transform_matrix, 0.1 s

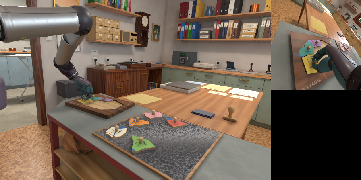R 611 190 46, 2 0 -100, 78 -62 1, 6, tips 15 36 125, 23 56 125, 6 57 125, -10 42 57, -22 42 52. Camera -14 -565 330, 82 53 -24, 55 -83 5
matrix: 0.624 0.781 0.018 0.611 0.781 -0.624 0.004 0.190 0.014 0.011 -1.000 0.046; gripper: 0.006; thumb: 0.015 0.036 0.125; index: 0.023 0.056 0.125; middle: 0.006 0.057 0.125; ring: -0.010 0.042 0.057; little: -0.022 0.042 0.052

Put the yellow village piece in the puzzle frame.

matrix: 0.624 0.781 0.018 0.612 0.781 -0.624 0.004 0.192 0.014 0.011 -1.000 0.044; gripper: 0.000; thumb: 0.014 0.043 0.123; index: 0.023 0.053 0.124; middle: 0.006 0.054 0.124; ring: -0.010 0.043 0.058; little: -0.021 0.041 0.052
